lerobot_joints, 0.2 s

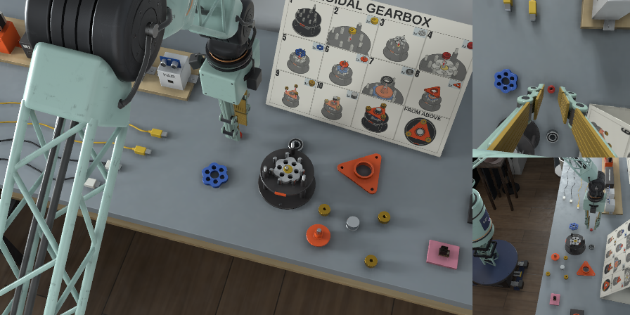R joints 3 50 90 -1 40 95, 889 -43 50, -1 -1 -100, 99 -12 -1, 35. Torso joints 165. Camera 158 -328 1204, 48 19 -86, 29 -96 -6
{"j1.pos": 2.7, "j2.pos": 50.3, "j3.pos": 90.4, "j4.pos": -0.5, "j5.pos": 39.7, "j6.pos": 94.6, "grip.pos": 20, "t1.pos": 164.8}

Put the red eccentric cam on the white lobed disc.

{"j1.pos": 2.8, "j2.pos": 50.1, "j3.pos": 90.8, "j4.pos": -0.2, "j5.pos": 39.1, "j6.pos": 94.2, "grip.pos": 20, "t1.pos": 164.9}
